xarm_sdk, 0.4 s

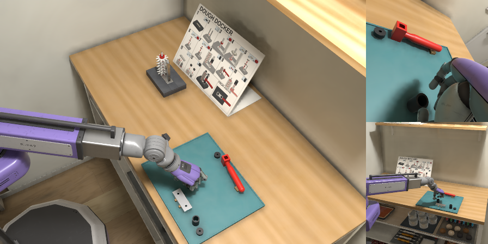R 501 -508 44, 0 0 -100, 57 -82 -1, 17, tips 17 22 104, 17 73 105, 7 36 86, -8 32 78, -18 32 70. Base. Camera 29 -940 1172, 45 44 -78, 70 -71 0
arm.set_servo_cartesian([501.0, -508.1, 43.6, -179.7, 0.0, 35.0])
arm.set_gripper_position(156)
arm.move_thumb(16.7, 22.4, 104.4)
arm.move_index(17.1, 73.0, 104.9)
arm.move_middle(6.7, 36.0, 86.2)
arm.move_ring(-8.4, 31.7, 78.3)
arm.move_little(-18.3, 32.2, 70.2)
base.move(0.0, 0.0, 0.0)

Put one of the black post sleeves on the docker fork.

arm.set_servo_cartesian([500.9, -506.7, 38.2, -179.7, 0.0, 35.0])
arm.set_gripper_position(153)
arm.move_thumb(16.7, 21.8, 104.3)
arm.move_index(17.1, 72.9, 104.8)
arm.move_middle(6.7, 36.1, 86.4)
arm.move_ring(-8.4, 31.6, 78.0)
arm.move_little(-18.0, 32.3, 70.7)
